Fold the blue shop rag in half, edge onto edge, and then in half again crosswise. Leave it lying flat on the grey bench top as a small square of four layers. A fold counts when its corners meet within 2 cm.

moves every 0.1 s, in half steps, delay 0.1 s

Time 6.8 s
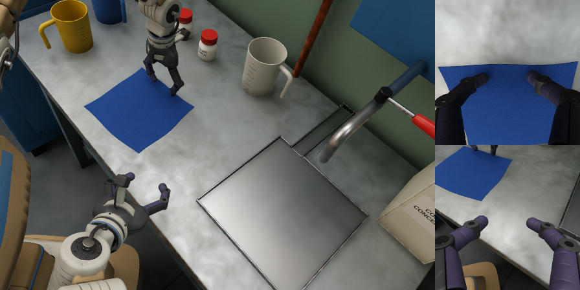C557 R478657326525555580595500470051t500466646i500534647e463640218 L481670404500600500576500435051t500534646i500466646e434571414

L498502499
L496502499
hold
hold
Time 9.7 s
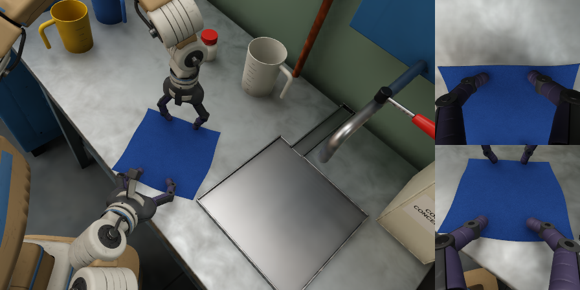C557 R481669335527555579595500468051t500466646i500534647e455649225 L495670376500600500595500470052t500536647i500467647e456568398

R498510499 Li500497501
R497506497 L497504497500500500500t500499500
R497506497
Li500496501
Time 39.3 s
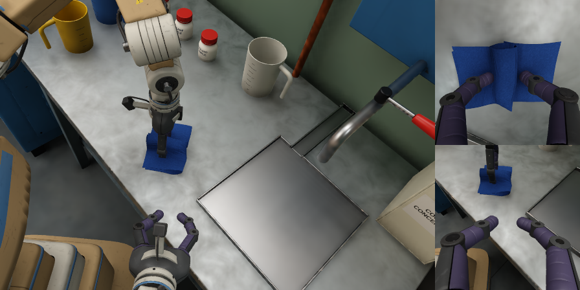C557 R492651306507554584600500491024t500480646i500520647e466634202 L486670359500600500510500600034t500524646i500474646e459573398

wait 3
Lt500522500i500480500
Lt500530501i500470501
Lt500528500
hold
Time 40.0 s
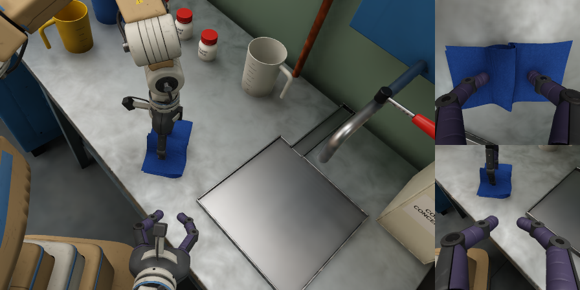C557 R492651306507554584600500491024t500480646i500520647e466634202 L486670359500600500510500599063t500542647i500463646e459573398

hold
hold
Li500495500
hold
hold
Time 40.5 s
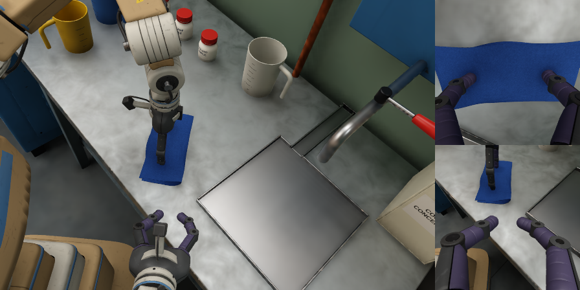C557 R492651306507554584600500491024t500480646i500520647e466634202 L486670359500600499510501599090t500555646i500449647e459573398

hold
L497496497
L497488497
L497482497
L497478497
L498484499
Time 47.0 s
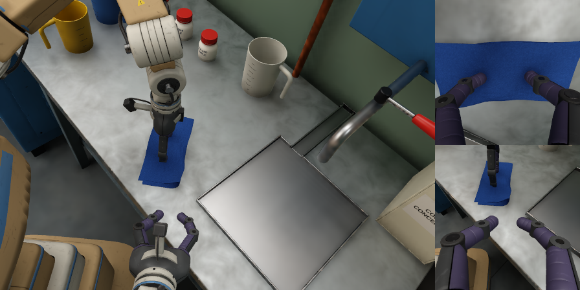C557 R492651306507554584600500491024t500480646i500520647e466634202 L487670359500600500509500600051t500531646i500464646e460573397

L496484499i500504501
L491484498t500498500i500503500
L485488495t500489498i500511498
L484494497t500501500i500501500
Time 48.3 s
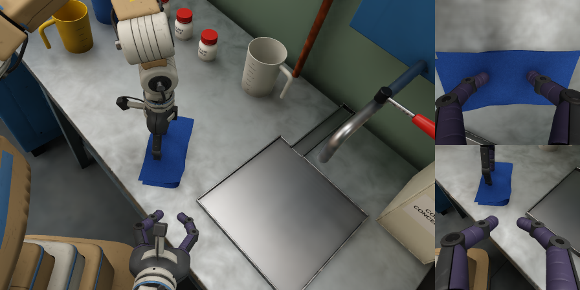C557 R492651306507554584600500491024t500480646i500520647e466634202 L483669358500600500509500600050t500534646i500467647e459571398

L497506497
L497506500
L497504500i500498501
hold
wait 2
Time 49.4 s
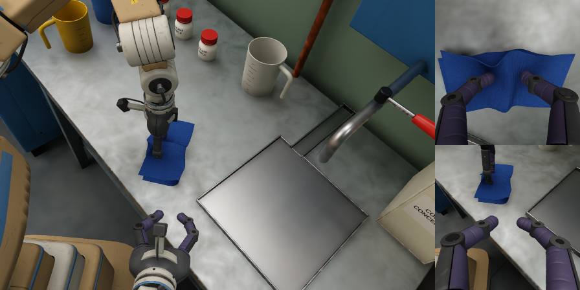C557 R492651306507554584600500491024t500480646i500520647e466634202 L483670358500600500509500600031t500524646i500476646e459572398

hold
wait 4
Lt500490500i500511500
hold
hold
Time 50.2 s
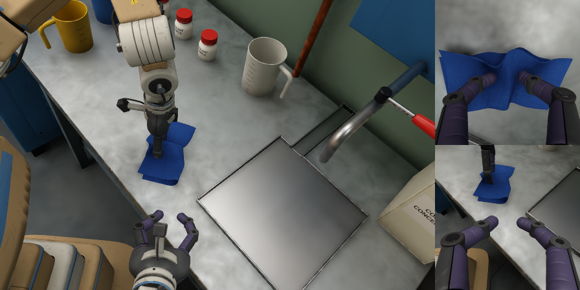C557 R492651306507554584600500491024t500480646i500520647e466634202 L483670358500600500509500600024t500520646i500479646e459572398

hold
hold
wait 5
L496504499500502500500t500496500i500504500
L496502499
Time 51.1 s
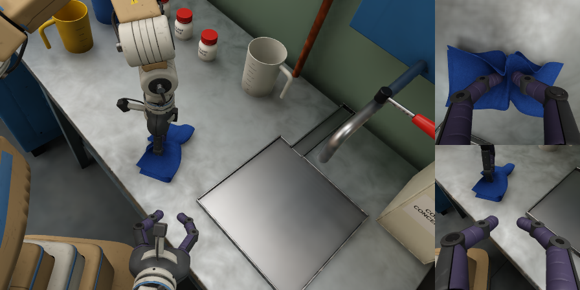C557 R492651306507554584600500491024t500480646i500520647e466634202 L483670358500600500509500600010t500513646i500487646e459572398

Lt500498500i500505500
L497502500t500501500i500505500
L497500500i500505500
L496496502t500499500i500501500
L496488502496500502500t500487494i500517491
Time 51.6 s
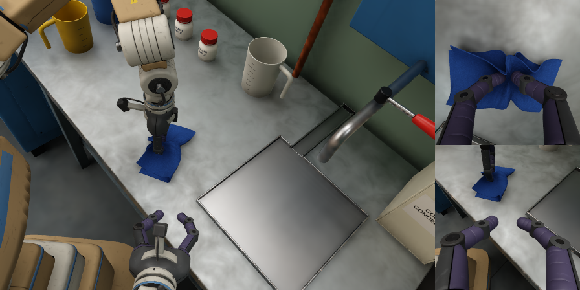C557 R492651306507554584600500491024t500480646i500520647e466634202 L483670358500600500510500600006t500513646i500490647e459572398

L497478500487500502500t500475487i500533479
L498462499477498502500t500470480i500541468
L497450497470500504500t500471482i500540470
L497442495462500504500t500472482
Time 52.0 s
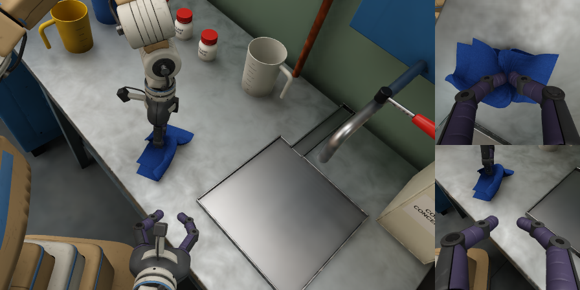C557 R492651306507554584600500491024t500480646i500520647e466634202 L483664358499599487509513599000t500508644i500493645e453572404

L497440492459500504500
L498444490456500505500
L497450485456500505500
L497458482456500505500
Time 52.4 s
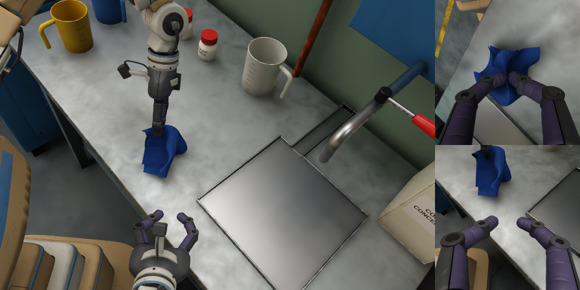C557 R492651306507554584600500491024t500480646i500520647e466634202 L483652356496590457508543590000t500508645i500493645e440578415

L497466479456500505500
L496478483459500504500
L496488486465500504500
L497494492477500502500
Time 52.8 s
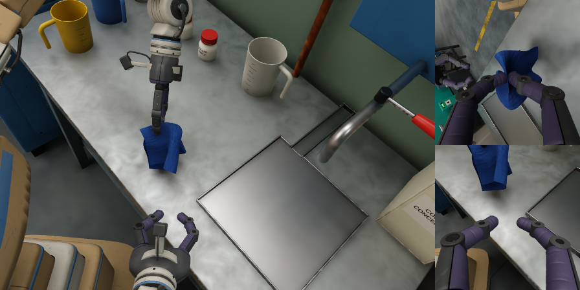C557 R492651306507554584600500491024t500480646i500520647e466634201 L483645351493572431507569572000t500508645i500494645e434587420

hold
hold
L497498497
L497498497
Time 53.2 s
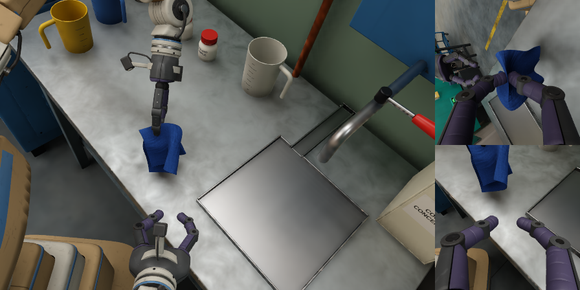C557 R492651306507554584600500491024t500480646i500520647e466634201 L483645351493567426506574567000t500508645i500494645e432590421

hold
hold
hold
hold
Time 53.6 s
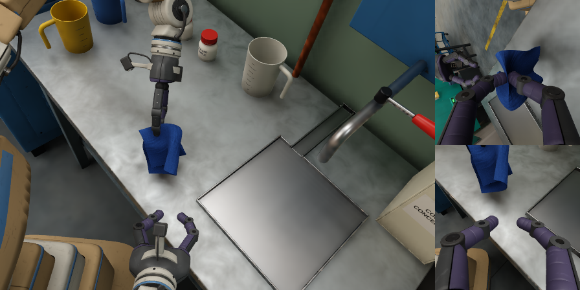C557 R492651306507554584600500491024t500480646i500520647e466634201 L483645351493567426506574567000t500508645i500494645e432590421

hold
hold
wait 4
L498510506499500502500
L498524514
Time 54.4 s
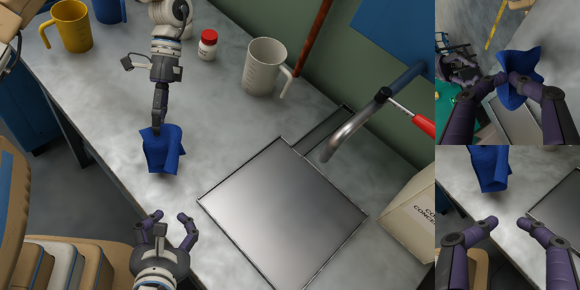C557 R492651306507554584600500491024t500480646i500520647e466634201 L483645351493567426506574567000t500508645i500494645e432590421

L500526524
L502522531
L503520539501500498500
L502518547
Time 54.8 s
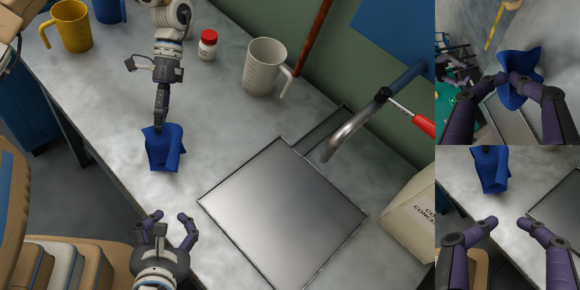C557 R492651306507554584600500491024t500480646i500520647e466634201 L483651356493567426506575566000t500508645i500494645e432591421

L502520549
L504524551
L502528549
L502530547e521504491
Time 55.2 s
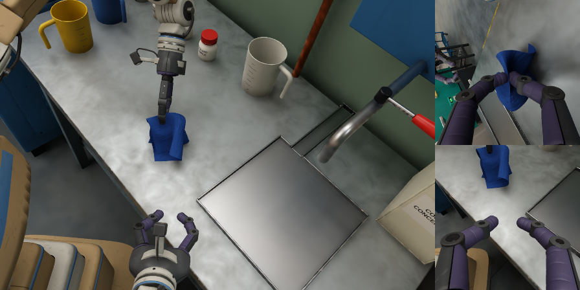C557 R492651306507554584600500491024t500480646i500520647e466634201 L484656367493567426506574566000t500508645i500494645e433591421

L502528544
L503524537
L501518530
L500516524
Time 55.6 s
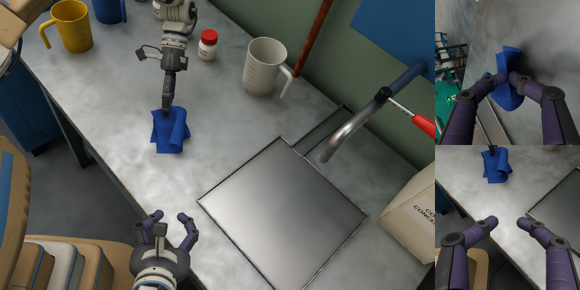C557 R492651306507554584600500491024t500480646i500520647e466634201 L485663377493567426506574566000t500508645i500494645e436592420

L500510516
L498504511
L498500506
hold
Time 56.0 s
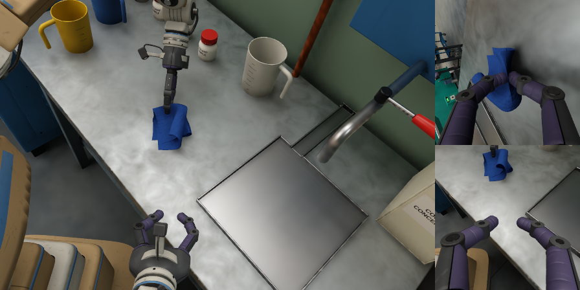C557 R492651306507554584600500491024t500480646i500520647e466634201 L486666382493567426506574567000t500508645i500494645e439591419

hold
hold
hold
L498480490500492500500
L496462483500484500500
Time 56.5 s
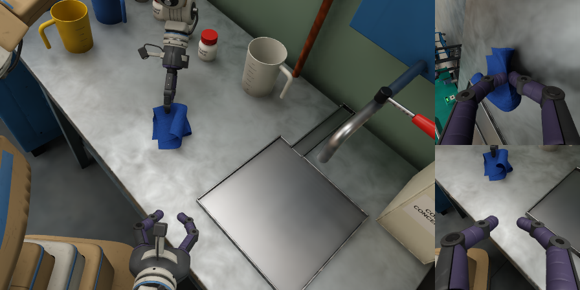C557 R492652306507554584600500491024t500480646i500520647e466634201 L486666382493567426505574567000t500508645i500494645e439591419

L494452476500482500500
L493450468500484500500
L494446458500484500500
L495444451500482500500
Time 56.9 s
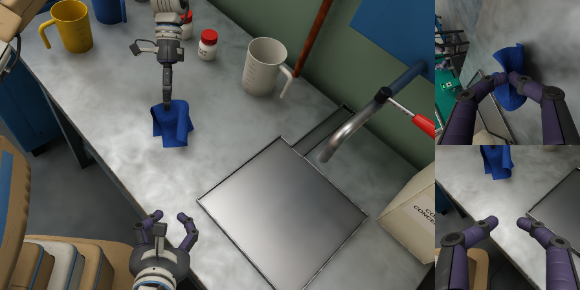C557 R492651306507554584600500492024t500480646i500520647e466634201 L485656376503567426497574567000t500508645i500494645e428595423

L497446442500482500500
L501452435497482500500
L506460429497482500500
L509466426500482500500
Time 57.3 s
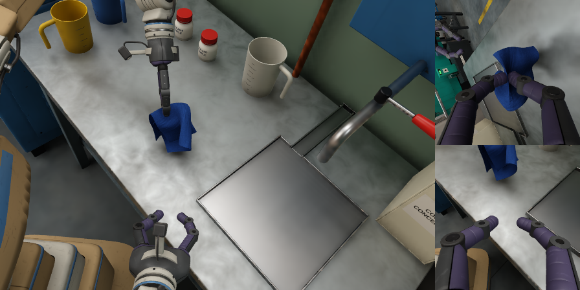C557 R492651306507554584600500492024t500480646i500520647e466634201 L486646363514567427487574566000t500508645i500494645e422601425

L512474428500482500500
L515482428497482500500
L515488434497482500500
L516492442497482500500
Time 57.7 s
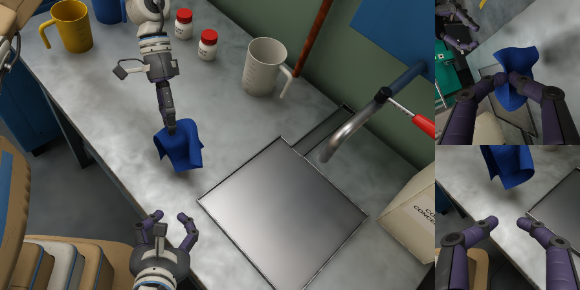C557 R492651306507554584600500491024t500480646i500520647e466634201 L490641347523568430478574564000t500508645i500494645e424597424

L516496451498482499500
L513498461498484499500
L507498477498490499500
hold
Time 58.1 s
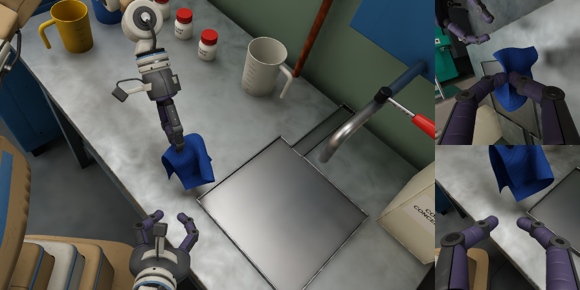C557 R492651306507554584600500491024t500480646i500520647e466634202 L494641338532567433471574561000t500508645i500494645e429590422

hold
hold
hold
hold
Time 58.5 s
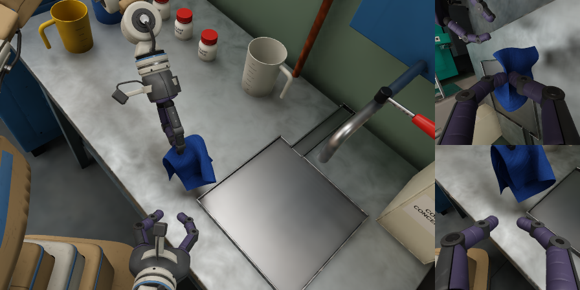C557 R492651306507554584600500491024t500480646i500520647e466634202 L494641337533567433471574560000t500508645i500494645e429589422

hold
hold
hold
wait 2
R497500510t500506500i500495500 L484506518503506503500
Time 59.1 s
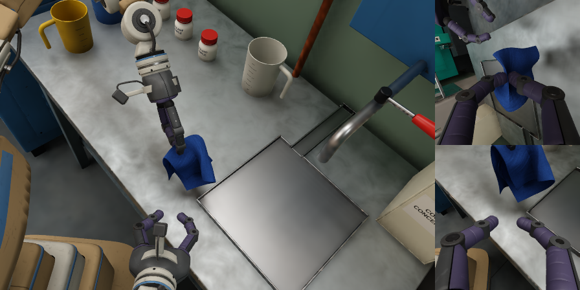C557 R492651306507554584600500491024t500480646i500520647e466634202 L494641337533567433471574560000t500508645i500494645e429589422

R495502524 L472514539506514502500
R493504536i500495500 L469516548506518502500
R493506542t500504498i500494498 L471518549506518502500
R493510544501498498500t500501500i500498500 L474526549
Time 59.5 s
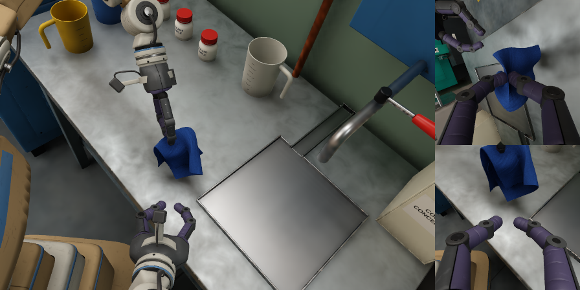C557 R491653312507554584600500492013t500485646i500515647e467634206 L488644346525570432476572565000t500508644i500494645e425595424

R494514547t500499500 L477532551504504501500
R492516549 L482532548
R492516546502500501500t500499500 L484530539e480530501
R495516543 L487528531e482520500
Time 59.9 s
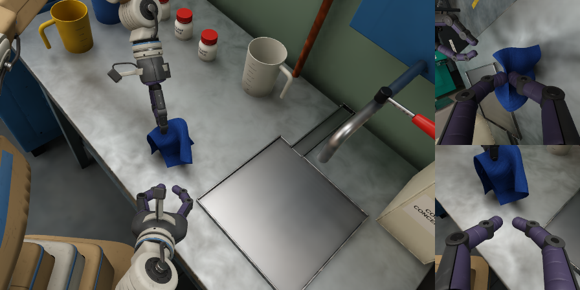C557 R490656323506553584600500493012t500485646i500514647e466635215 L484652357522571433478571567000t500508644i500494645e419607425

R494516540 L489528522e487514500
R494514532501500498500 L493524515
R495512524 L494520510
R497504513 L496510505
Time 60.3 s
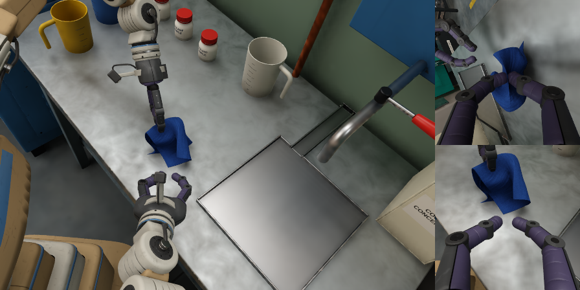C557 R489661332506553585600500493012t500485646i500514647e465636222 L483658362522571433478571567000t500508644i500494645e415611425

hold
hold
hold
R499500504
R505510534
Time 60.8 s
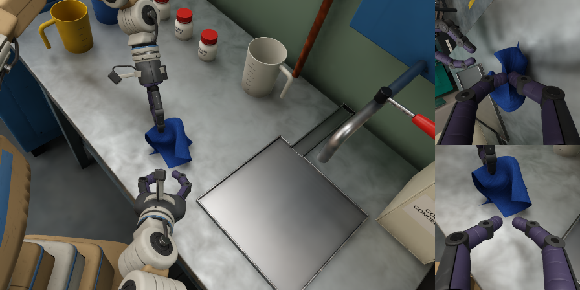C557 R489661333506553585600500493012t500485646i500514647e465636224 L482659362522571433478570568000t500508644i500494645e415612425

R510520562
R507524553
R500514524e502484523
R498512509
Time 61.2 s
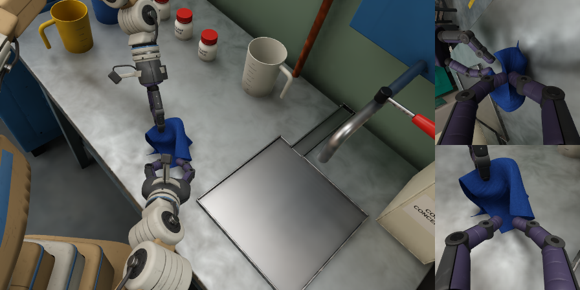C557 R490666344505553585600500493012t500485646i500514647e463634234 L483659362522571433478570568000t500508644i500494645e415612425

R500508506e506482508
R498508509
R499514507e502488513
R498512506 L497498497
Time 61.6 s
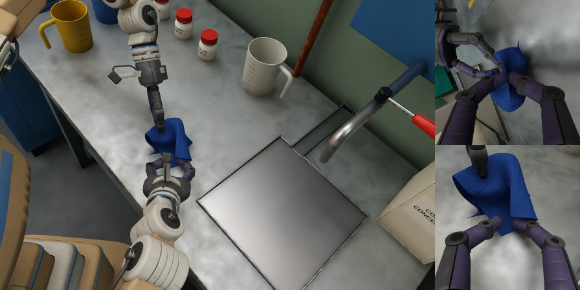C557 R491669345506553585600500493012t500485646i500514647e464631235 L482659362522571433478570568000t500508644i500494645e415612425

R499506502e503488508
R497506500
R497506500
R496506499
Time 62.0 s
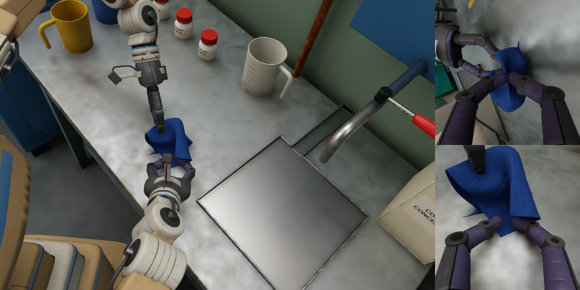C557 R491671346506553585600500493012t500485646i500514647e465629235 L482659362522571433478570568000t500508644i500494645e415612425

R497504497
hold
hold
Rt500499501
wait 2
L505482491515504505500
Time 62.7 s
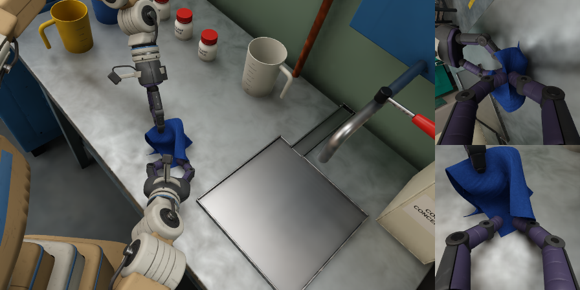C557 R491671347506552585600500493011t500486646i500514647e464630236 L482659362522571433478570568000t500508644i500494645e415612425

R498504496 L513468485529508509500
R498504490 L517464480535510509500
R496504486t500498501 L514470478535512509500
R492504475 L511478472536514507500e580392453
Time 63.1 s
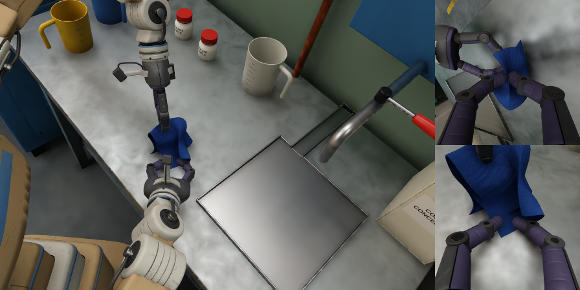C557 R491671346506552585600500493011t500486646i500514647e465630235 L485654359514585448479553582000t500507644i500494645e426595423

R490504465 L509490465536514507500e583410440
R490504457 L507498458534514506500
R491504452 L507506456530514505500
R489504448e508504451 L505514454529514504500
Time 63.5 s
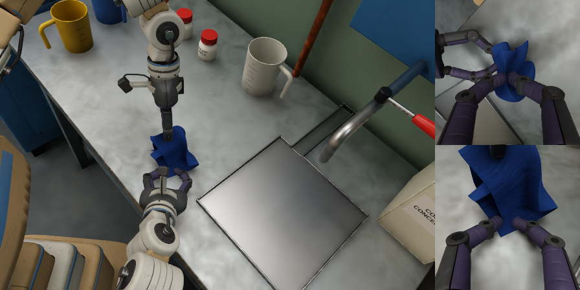C557 R489671339506552585600500493012t500485646i500514647e466633228 L487653352504596472486529595000t500507644i500494645e444573411

R490504447e506502450 L504522456527514502500
R490504447 L504526459523512501500
R489504448 L504528461518510500500
R489504451 L503530463514508499500e548508438
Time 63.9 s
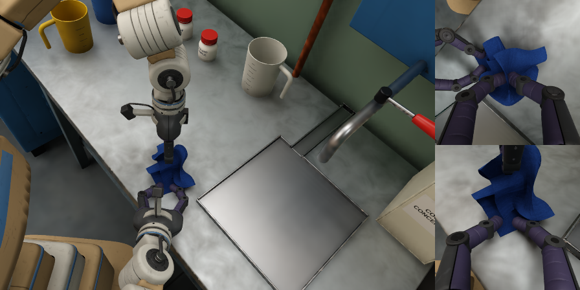C557 R488671328506552585600500493012t500485646i500514647e466634217 L489659344500600491495509599000t500507644i500494645e459565392

R491504455 L503530466510506498500e548542465
R491504461 L502528470508504499500e553578482
R491502468 L501524474508504499500e550596488
R494502479t500499500 L500514484e531570492
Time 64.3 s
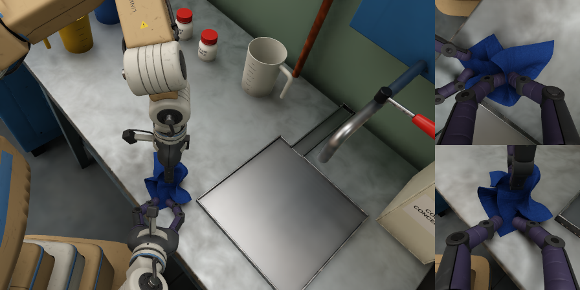C557 R486671320506552585600500493012t500485646i500514647e466636208 L490666337500600499499501600000t500507644i500493645e470573383

hold
hold
hold
Li500539471
L497496497500502500500t500485491i500526483
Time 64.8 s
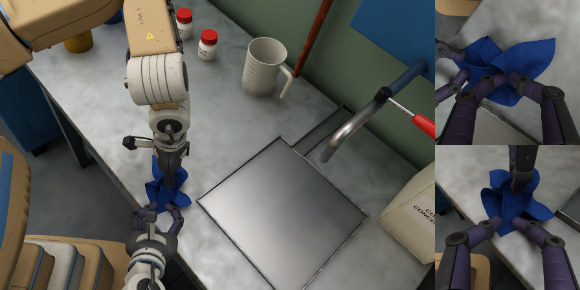C557 R486671318506552585600500493012t500485646i500514647e466636206 L490668336500600500499500600000t500507644i500493645e474581383

L497494497t500508500i500498497
L498492499500500500500t500525502i500476501
L499488502t500527502i500472501
L497482503t500521502
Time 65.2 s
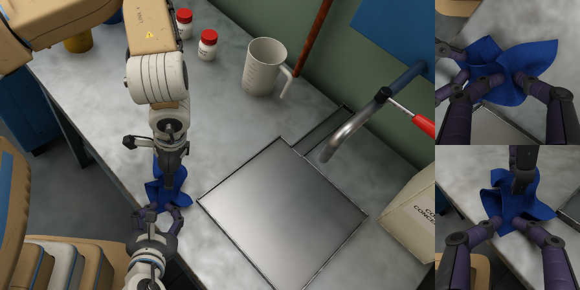C557 R486671318506552585600500493012t500485646i500514647e466636206 L490667336500600500500500600024t500522645i500482645e473581383

L495474506t500508500i500490501e489470501
L494468510500502500500t500501500e482458503
L486464519t500498500i500502500e474458515
Rt500500501 L481466528500502500500t500491499i500513498e469464524
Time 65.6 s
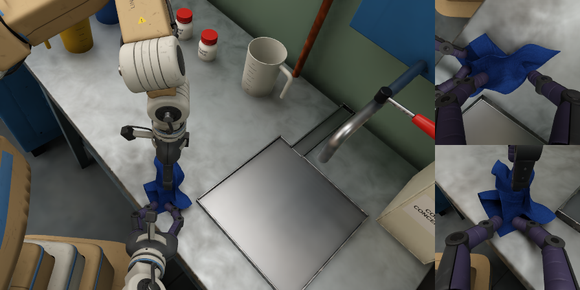C557 R486671318506552585600500493012t500485646i500514647e465636206 L489661338500600500501500600052t500535646i500466646e471575384

R497502497 L476472534t500499500i500501500e467470527
L472480539502502501500i500497501e467476529
Rt500499500 L474488536502502501500e471482525
L479494527500502500500e477490520
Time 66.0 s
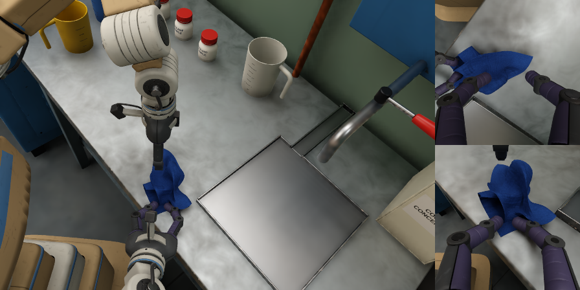C557 R486671318506552585600500493011t500486646i500514647e465636206 L484656346500600500502500600047t500533646i500469647e463568391

L488496514e490498512
L495496503
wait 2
L500498497
L507506492487500500500
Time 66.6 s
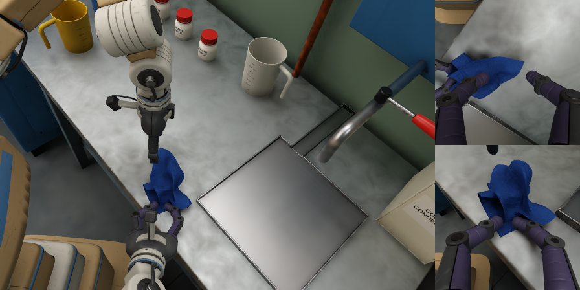C557 R486671318506552585600500493012t500486646i500514647e465636206 L482656349500600500503500600050t500534646i500468647e459567394

L513516488473498501500
L513526488467496501500
Rt500499500 L510530488466496500500
L509530492466498500500
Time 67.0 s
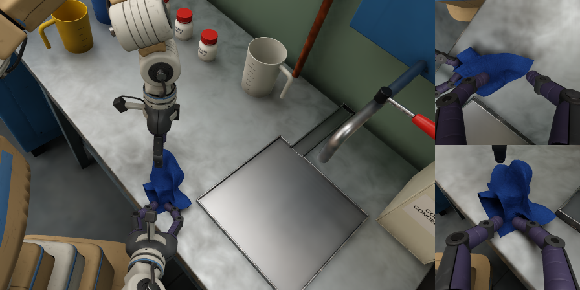C557 R486671318506552585600500493011t500486646i500514647e465636206 L485660347499599484502516599050t500534646i500468647e457573401

L503528497469498499500
L498518499480498499500
Ri500501500 L498508499
L498502496
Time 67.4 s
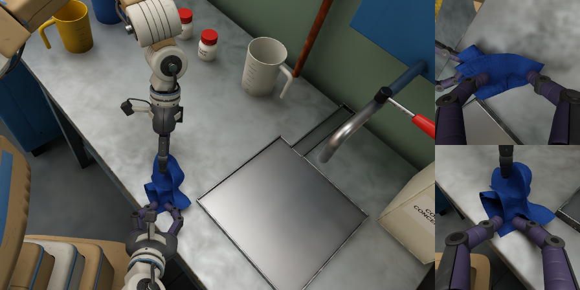C557 R486671318506552585600500493012t500486646i500514647e465636206 L486666345500593463500537593050t500534646i500467647e451583410

Rt500499501 L498500496
hold
hold
hold
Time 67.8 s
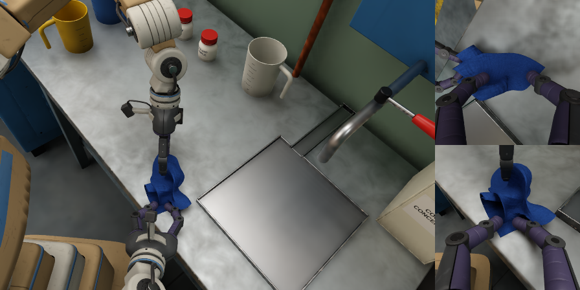C557 R486671318506552585600500493012t500486646i500514646e465636206 L486667345500593463500537593050t500534646i500467647e451584410

hold
L498498499
L498500499
hold
Ri500500501 L497500497
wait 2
L498500499
Lt500501501
hold
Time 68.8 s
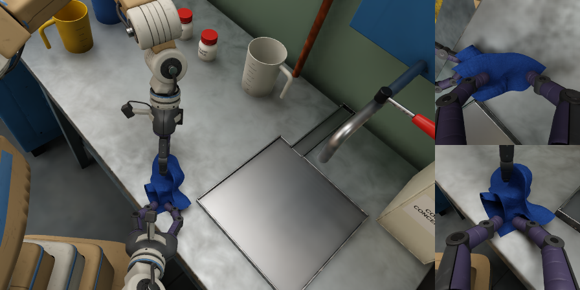C557 R486671318506552585600500493012t500486646i500514647e465636206 L486667345500593463500537593049t500532646i500467647e452584410

L497500503
Ri500500499 L495500512
Rt500498500 L495500522t500503501
L494500529t500504501
L495500533t500505501
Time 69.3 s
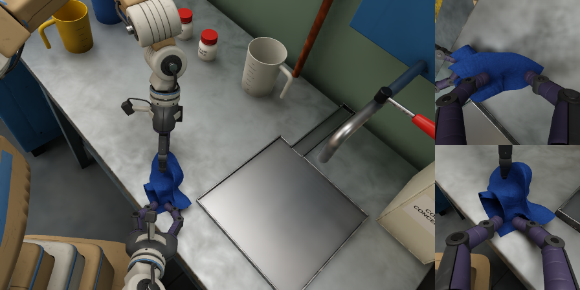C557 R486671318506552585600500493012t500485646i500514646e465636206 L486668348500593463500537593047t500531646i500467647e450584411

Rt500499501 L497500531
Ri500499500 L495500530t500506501
Rt500504499i500493498 L495500524
Rt500509496i500487495 L496500517t500507501
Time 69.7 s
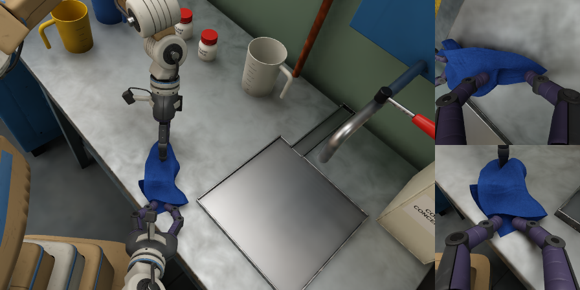C557 R486671318506552585600500493012t500485646i500514646e465636206 L485667354501593463500537593047t500531646i500468647e445586415

Rt500508497i500489496
Rt500503499i500496499 L497500503t500508501
Rt500500501i500501501 Lt500508500
Rt500499501i500502501
